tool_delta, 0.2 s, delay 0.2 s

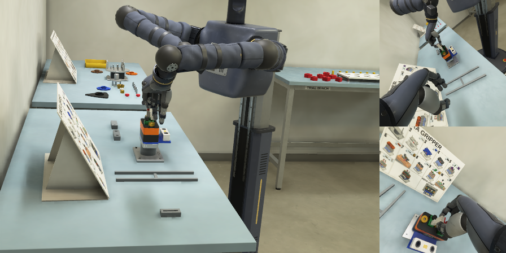R -103 442 1856, 0 100 -2, -99 -1 -11, 3, tips 15 34 124, 17 59 125, 7 45 63, -10 43 56, -22 42 51. L -59 403 1537, 0 100 0, 30 0 -96, 26, tips 14 -26 124, 24 -67 125, 6 -67 125, -10 -40 66, -22 -39 60. Base. Camera 1490, 2 27 96, 100 -8 0

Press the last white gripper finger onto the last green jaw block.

R499502506501500501497t503514496i502486494m500500500r500500500l501499500 L500500500500500500501t500500500i500500500m500500500r500500500l500500500 B500500500
